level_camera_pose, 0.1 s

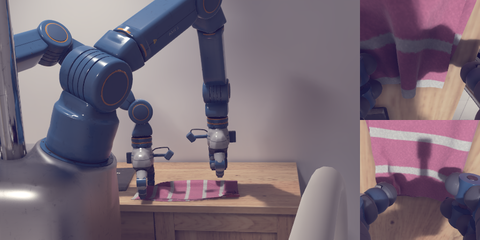R 91 418 1414, 0 100 2, 3 -2 100, 44, tips 0 -34 116, 15 33 117, -15 32 117. L -127 467 1411, -1 100 -9, -2 -9 -100, 80, tips 0 51 116, 15 -51 118, -15 -52 117. Camera 496, -1 19 98, 100 5 0
R523605603500600502503498600044t500500500i500500500m500500500 L468617603499600491498491400080t500500500i500500500m500500500

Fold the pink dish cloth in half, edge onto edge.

R523605604500600502503498600044t500499500m500499500 L468616603499599485498485401109t500513500i500489499m501485499
